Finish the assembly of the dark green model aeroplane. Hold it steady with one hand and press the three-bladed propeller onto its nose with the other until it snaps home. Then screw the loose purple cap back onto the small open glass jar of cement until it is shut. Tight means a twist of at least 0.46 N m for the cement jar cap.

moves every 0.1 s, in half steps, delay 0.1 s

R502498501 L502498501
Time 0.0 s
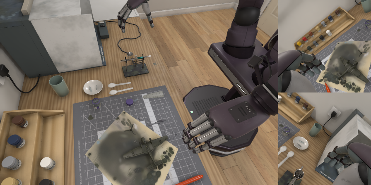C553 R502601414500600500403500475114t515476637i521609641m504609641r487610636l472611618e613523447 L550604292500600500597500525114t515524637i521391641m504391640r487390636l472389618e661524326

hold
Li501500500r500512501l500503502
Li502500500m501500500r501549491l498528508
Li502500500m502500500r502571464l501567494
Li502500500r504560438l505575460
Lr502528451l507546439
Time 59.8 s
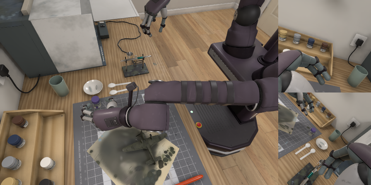C553 R522606414500600500413500450045t515512640i523571641m506572640r491532570l478531562e625519458 L466627328459555572587500549052t515492639i524425640m506425641r491468570l478469562e602579308

hold
hold
hold
hold
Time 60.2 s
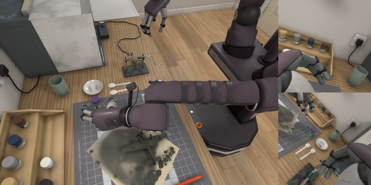C553 R522606414500600500413500450045t515512640i523571641m506572640r491532570l478531562e625519458 L466627328459555572587500549052t515492639i524425640m506425641r491468570l478469562e602579308

done
